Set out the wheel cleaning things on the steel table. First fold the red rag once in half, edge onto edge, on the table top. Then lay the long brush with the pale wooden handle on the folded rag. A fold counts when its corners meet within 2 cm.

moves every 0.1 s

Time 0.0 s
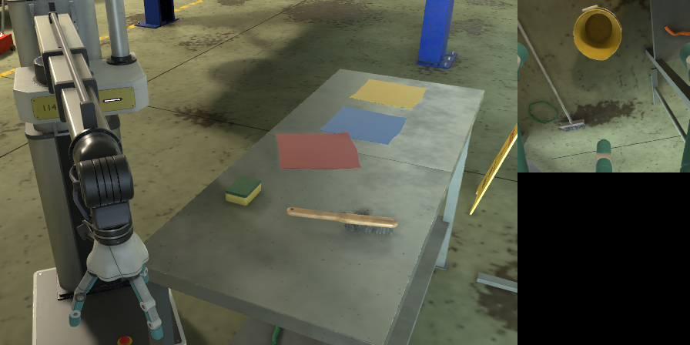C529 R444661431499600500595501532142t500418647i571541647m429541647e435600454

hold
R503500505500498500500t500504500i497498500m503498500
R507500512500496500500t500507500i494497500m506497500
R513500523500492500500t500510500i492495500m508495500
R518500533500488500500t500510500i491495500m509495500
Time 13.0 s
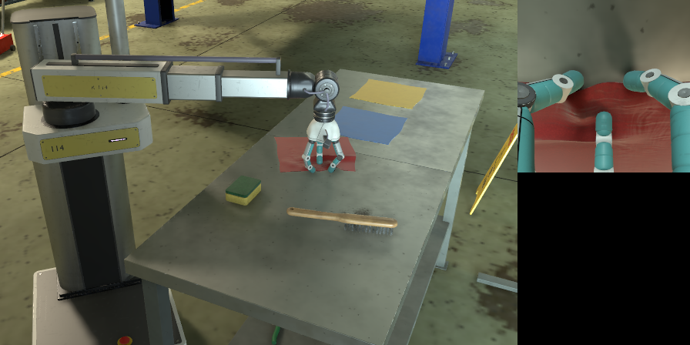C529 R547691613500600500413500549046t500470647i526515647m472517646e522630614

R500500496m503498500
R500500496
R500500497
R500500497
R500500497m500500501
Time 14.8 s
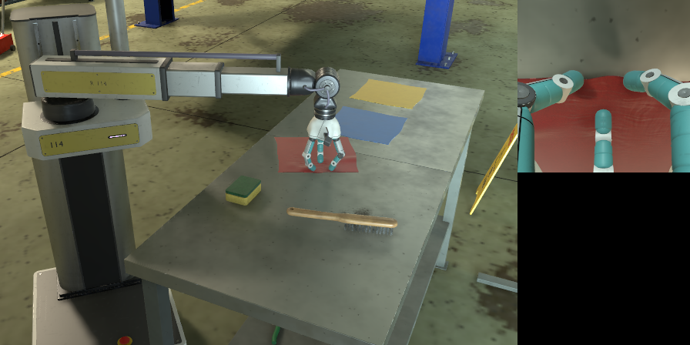C529 R547688610500600500413500549044t500470647i526515647m474515647e522627612

R491499500t500497500i503501500m498502500
R481499500
R467500501499501500500t500498500
R458500501
R456500501
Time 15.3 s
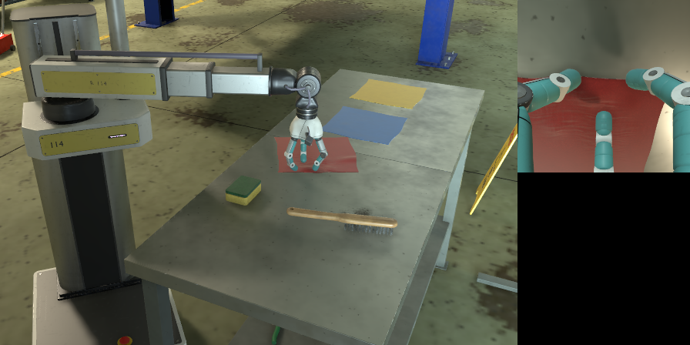C529 R532688610500600499413500550049t500467647i528516647m472516647e509627613

R461500501499500500500
R471500501
R480500501
R490500500
hold
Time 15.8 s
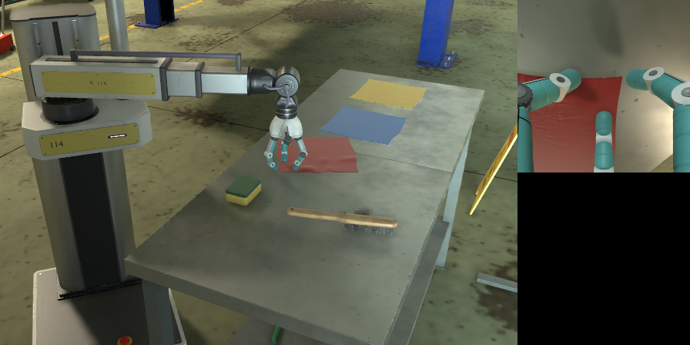C529 R520688611500600498413501550049t500467647i528516647m472516647e495627614

hold
hold
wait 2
R500501499
R500502499
R500503500
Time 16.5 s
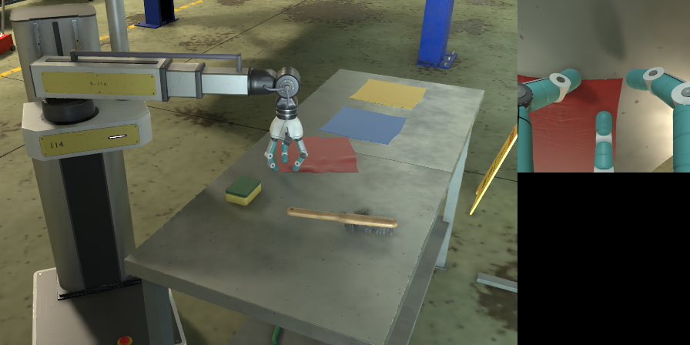C529 R520689611500600498413501550049t500467647i528516647m472516647e495627614

R500503500
R500504500
R500504500
R500505500
R500505500
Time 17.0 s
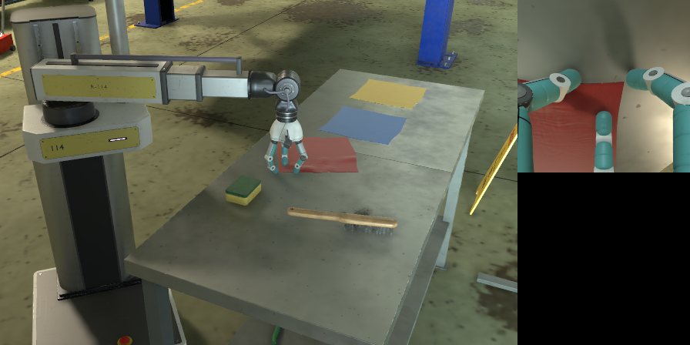C529 R520691611500600498413500550049t500467647i528516647m472516646e495629614

R500505500
R500499499e500499500
Rm499501502
Rm498501502
hold
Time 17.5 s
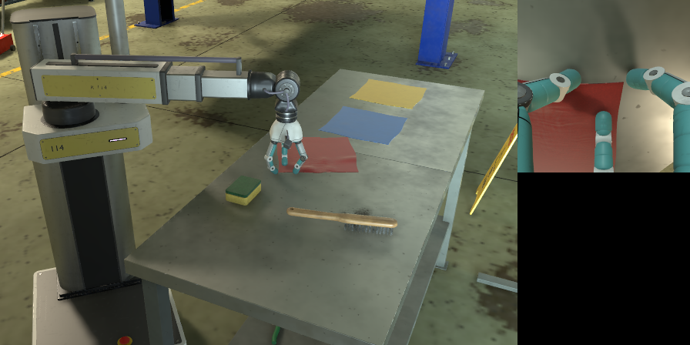C529 R520691611500600499413500550049t500467647i529516646m472516647e495629614

hold
Rm499501501
hold
hold
Rm498502501
hold
R500501500
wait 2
Rt500503500i498499500m501500501
Rt500505500i496498500m503498501
Rt500505500i496498500m504498501
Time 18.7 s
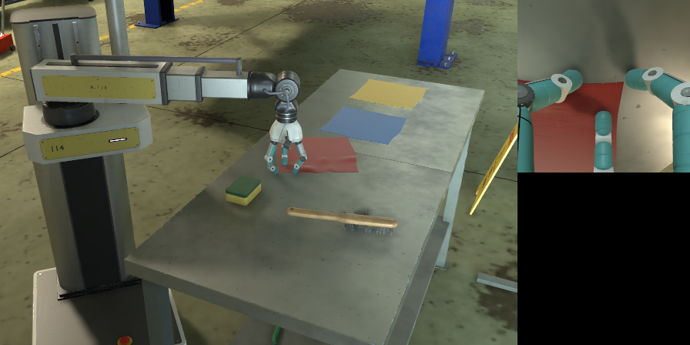C529 R520691611500600499413500550045t500470647i527515646m473515646e495630614

Rt500505500i496498500
Rt500505500i496498500m503498501
Rt500505500i496498500m503498501
Rt500505500i496498500m503498501
Rt500505500i496498500m503499501
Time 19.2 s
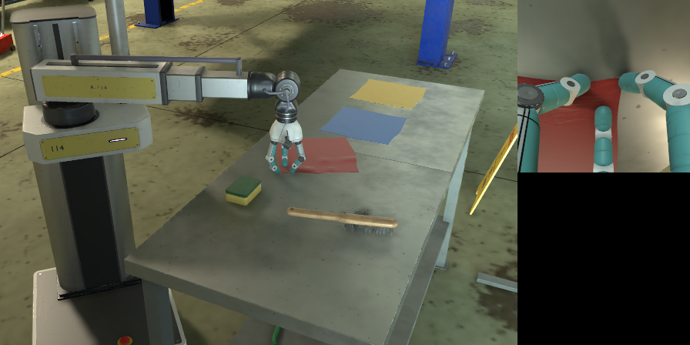C529 R520691611500600499413500550032t500477647i522512646m479512646e495630614

Rt500505500i496498500m503499501
Rt500505500i496498500m503499501
Rt500505500i496498500m503499501
Rt500506500i496498500m503498501
Rt500506500i496498500m503498501
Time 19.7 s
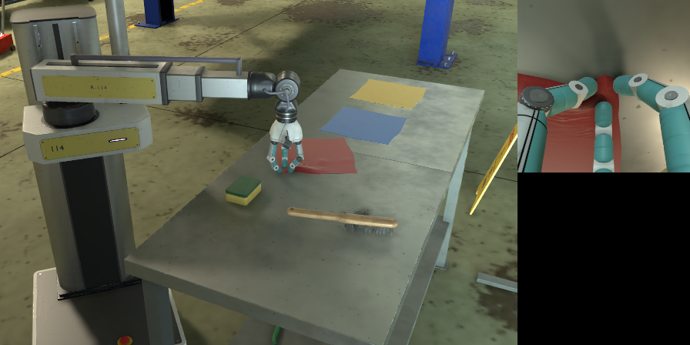C529 R520691611500600499413500550019t500484647i517510647m484509646e495630614

Rt500506500i496497500m503498501
Rt500506500i495497500m503498501
Rt500506500i495497500m503498501
Rt500506499i495497499m499501500
Rt500502499i494497499
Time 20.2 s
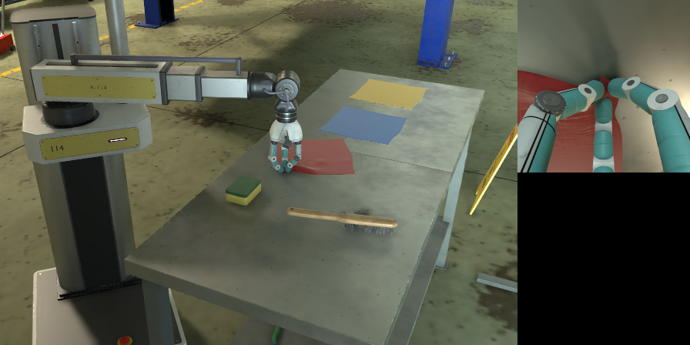C529 R520691611500600499413501550007t500493647i511507647m488507646e495630614

Ri494496499
hold
Rt500503499i497497498m501499500
Rt500514493i484490489m515491492
Rt500524485i472483477m527484481
Rt500529479i466479468m532481473
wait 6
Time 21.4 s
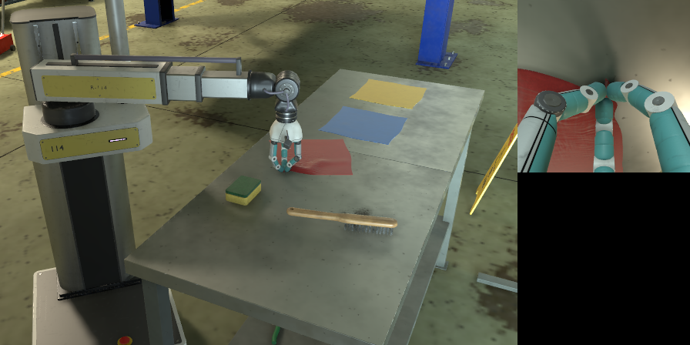C529 R520691611500600499413500550003t500494646i507507647m490506645e495630614

R501500499496500500500
R501499498491501500500
R501498497486502499500
R501495497483502499500
R501492498481503499500
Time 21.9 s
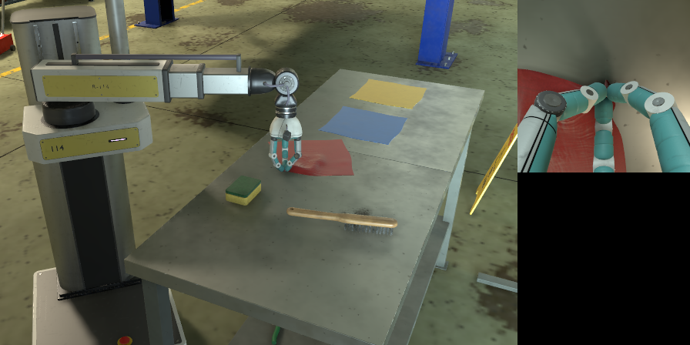C529 R520690609500598478414511550001t500495646i506508647m491505644e495630622

R501490499481503499500
R500487500481503499500m528484476
R500485500481504499500
R500483501481504498500
R501481501481504498500
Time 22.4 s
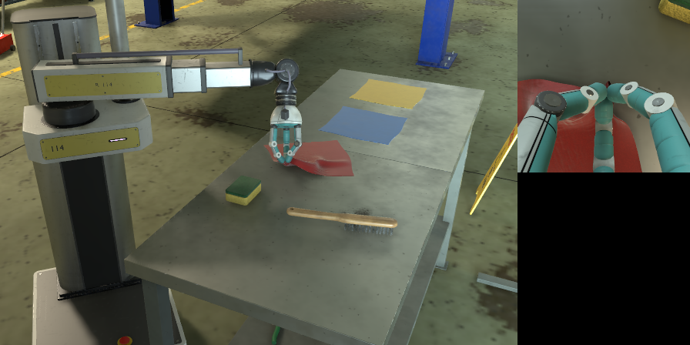C529 R521681608500585447418531549001t500495646i506508647m491505643e495629637

R501478501481503497500
R503477502482503497500
R506475509483503495500
R512475517484502492500
R516476525485501489500
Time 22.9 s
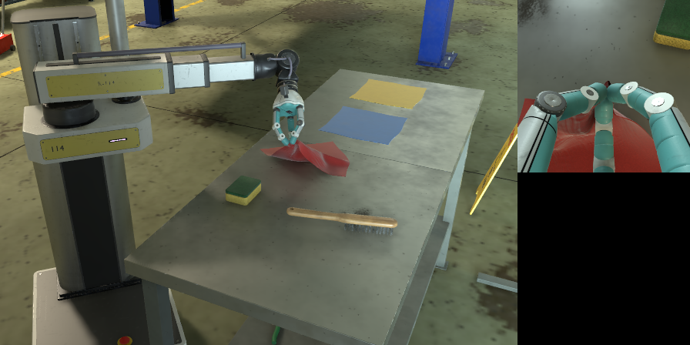C529 R525669613504563423425553539001t500495646i506508647m491505643e497630653

R519476529487500487500
R520478533489498485500
R519480535491497484500
R516483537494496484500
R511488539498494484500
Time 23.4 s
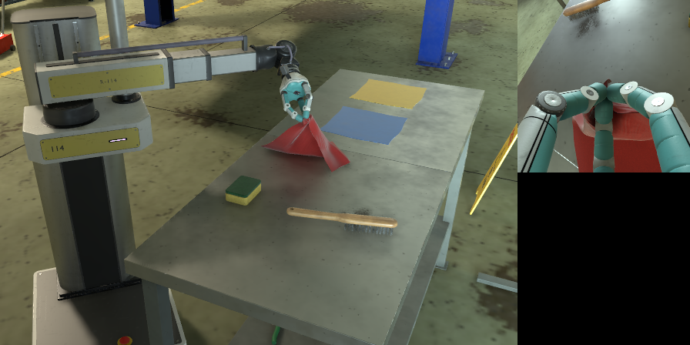C529 R535658631523546414442577526001t500495646i506508647m491505643e497630673

R499498541504491488500
R487508540509488493500
R478517534511487499500
R473523527512488504500
R472525522512488508500
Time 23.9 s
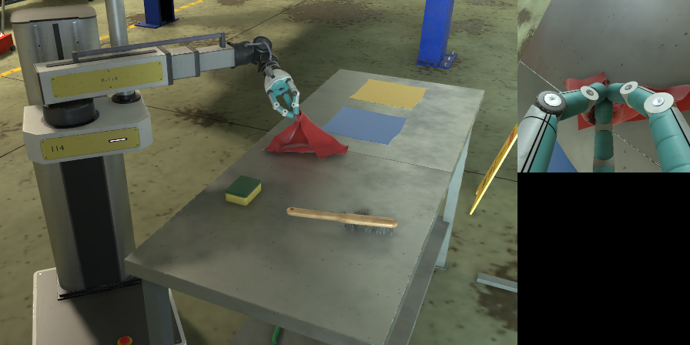C529 R526665650542558430441576527001t500495646i506508646m491505643e480630682

R473524518512489509500
R478519514510491508500
R484514509507494507500
R491508505504497504500
hold
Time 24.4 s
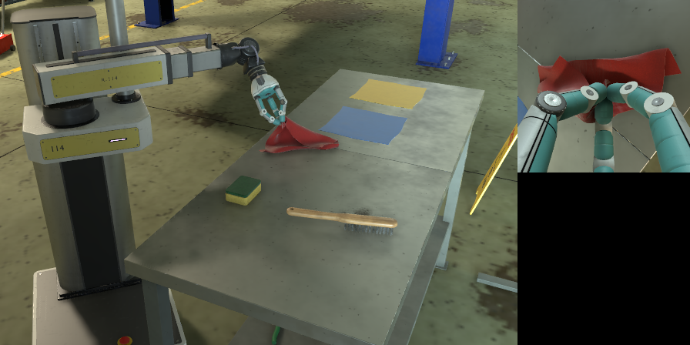C529 R518673656543571443430565528001t500495646i506508646m492505643e469630679

hold
hold
hold
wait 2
R499501493500500502500
R497503485501501504500
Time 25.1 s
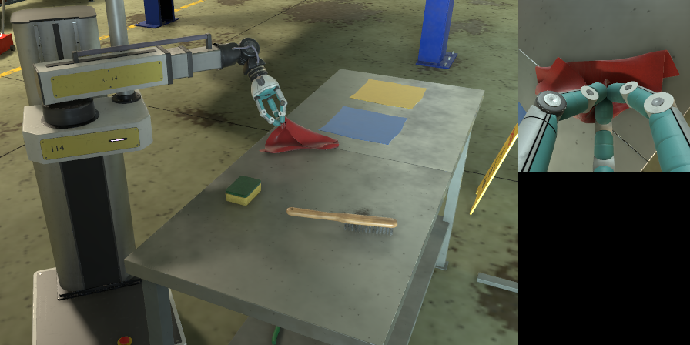C529 R518674654541571443429564529001t500495646i506508646m492505643e469630678

R496506476502501505500
R497507470502501505500
R501507467503501505500
R504507467505500504500
R507507467506499502500
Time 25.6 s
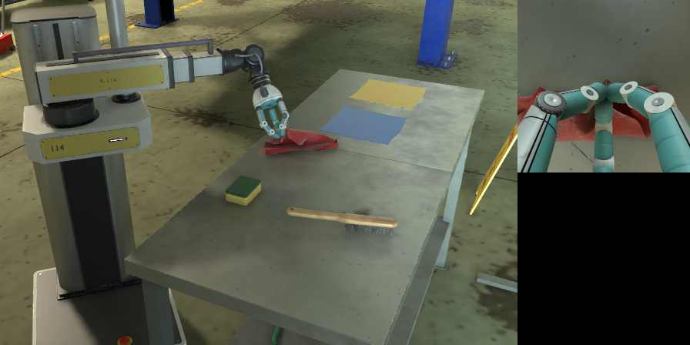C529 R517677640535577447424556533001t500495646i506508646m492505643e472629664

R508507468505500502500
R507506475504500502500
R506504482503500501500
R502502490
R501500497501500500500
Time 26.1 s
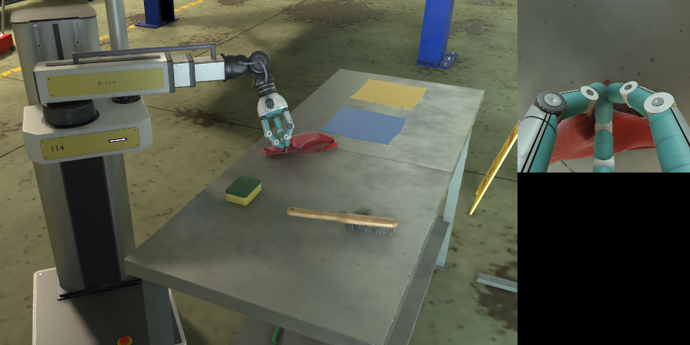C529 R520680628533582453423552537001t500495646i506508646m492505643e475630651

R500500500
hold
hold
R496500497500499500500
R491501493501497501500
R485503486503495502500
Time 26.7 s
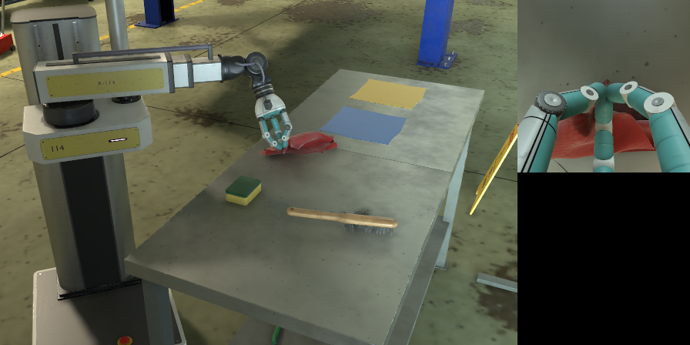C529 R519680627533582454422551535001t500495646i506508646m492505643e473630649

R481505481504495503500
R480506477504494504500
R483507476505494505500m527484478
R486508474505495506500
R488508474506495507500
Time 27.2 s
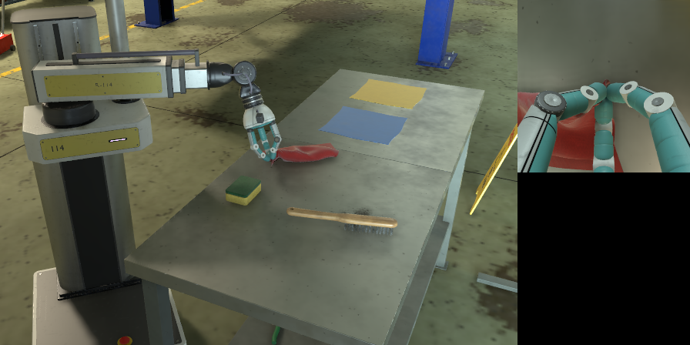C529 R509684615531588464415542531000t500495646i506508646m492505642e465630635

R491507477505496507500
R495506482504497506500
R498503490502498504500
hold
hold
